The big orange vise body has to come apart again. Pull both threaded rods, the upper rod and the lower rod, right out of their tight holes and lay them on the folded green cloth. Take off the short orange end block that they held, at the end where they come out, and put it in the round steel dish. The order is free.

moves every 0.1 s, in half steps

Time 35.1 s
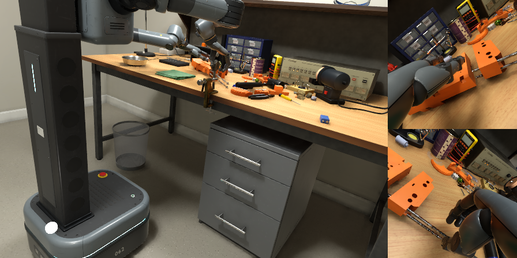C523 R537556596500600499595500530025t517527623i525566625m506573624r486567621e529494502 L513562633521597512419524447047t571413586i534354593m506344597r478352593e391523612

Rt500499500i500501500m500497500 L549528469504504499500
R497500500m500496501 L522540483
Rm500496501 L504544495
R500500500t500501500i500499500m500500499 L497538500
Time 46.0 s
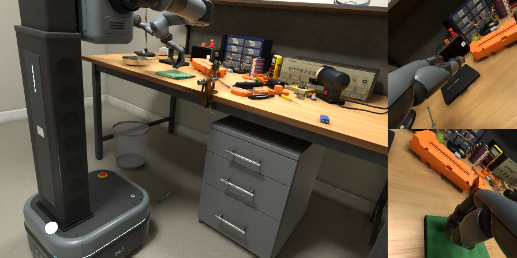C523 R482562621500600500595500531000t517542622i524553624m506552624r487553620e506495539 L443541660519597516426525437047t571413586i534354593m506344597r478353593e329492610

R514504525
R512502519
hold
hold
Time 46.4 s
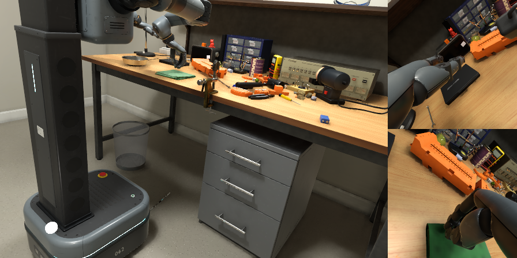C523 R484562624500600500595500531000t517542622i524553624m506552624r487553620e504495540 L443541660519597516426525437047t571413586i534354593m506344597r478353593e329492610

hold
hold
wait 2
R497498500
hold
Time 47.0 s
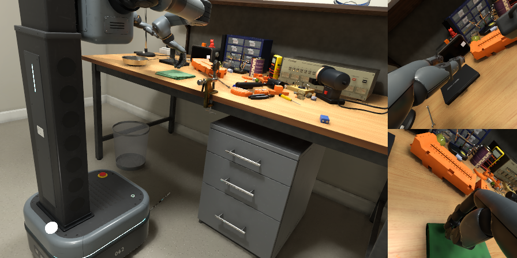C523 R484562624500600500595500531000t517542622i524553624m506552624r487553620e504495540 L443541660519597516426525437047t571413586i534354593m506344597r478353593e329492610

hold
R499500498
hold
R502496499 L497500502502498499500
R509478498t501502499i500498499m500501500r500501500 L478502511510494493500
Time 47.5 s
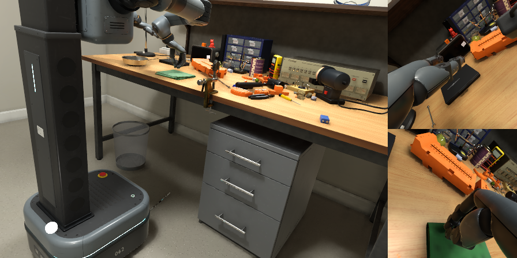C523 R484562624500600500595500531000t517542622i524553624m506552624r487553620e504495540 L443541660519597517427525437047t571413586i534354593m506344597r478353593e329492610

R516454495t500498501i500502500m500503501r500503500e517482490 L460504520516490485500
R529430489t500490501i501509500m500511501r499509501e527472483 L450506523521488482500
R541414485500498500500t500495501i500504500m500505500r500503501e535462474 L445506523524488479500
R556414478t500492500i501507500m500507500r499506500 L444508522526486478500
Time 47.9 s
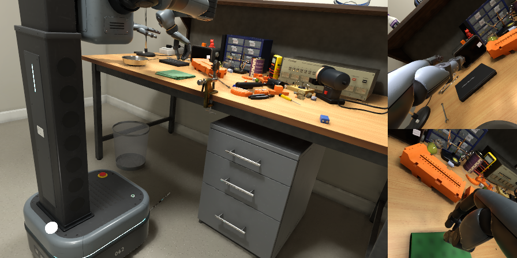C523 R490548622500600501595500531007t517536623i525559624m506559625r486560621e510489536 L433542666529590533436544436047t571413586i534354593m506344597r478353593e321497602

R566426471498498501500t500491500i501509500m500508500r499508500 L442512523525484476500
R577440465i501508500 L440512523525484476500
R585454460498498501500 L438512521526484478500
R589470456r500501500 L440510517523484480500
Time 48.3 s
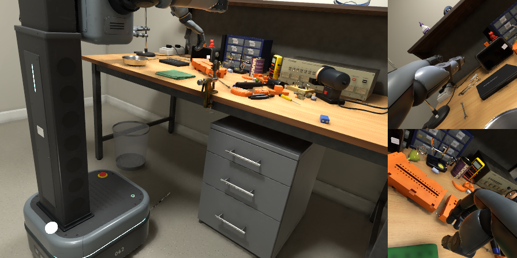C523 R506534614500600500594500533023t517527623i525567624m506567625r486567621e520482525 L421543671539576552453565441047t571413586i534354593m506344597r478353593e316521583

R594484452500498500500 L438510514520482483500
R596492451 L425510513513478490500
R593492451 L411510514508474497500
R590492450500498500500 L402506508504470499500e501518437
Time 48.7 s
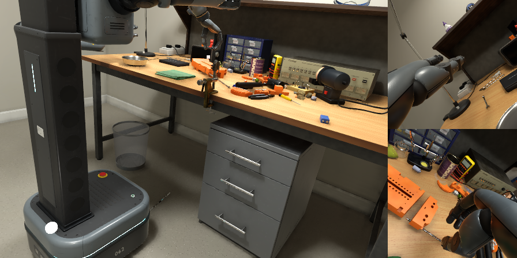C523 R526531604499600500594500534024t517527623i525567624m506567625r486567621e528479509 L405544675536566566468575442047t571413586i534354593m506344597r478353593e320538564

R591490448e520500430 L398506504503468500500e497510440
R590492443 L397506499502468499500
R587496440500498500500 L399508495500470500500
R585496437 L396506495501470502500
